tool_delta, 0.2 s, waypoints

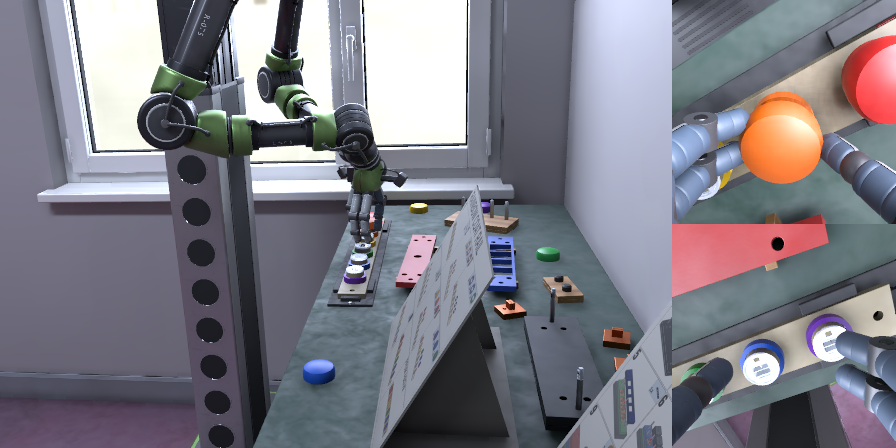R 52 440 1383, 0 100 0, -43 0 -91, 64, tips 0 -41 146, 12 40 146, -12 40 147. L 57 499 1650, 1 100 -3, 68 1 73, 42, tips 0 29 144, 12 -29 147, -12 -31 147. Base. Camera 557, -1 29 96, 100 5 0

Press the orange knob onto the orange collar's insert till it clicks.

R500500500500500500501t500500500i500501500m500500500 L500500508500500500485t500475491i500521495m500523494 B500500500
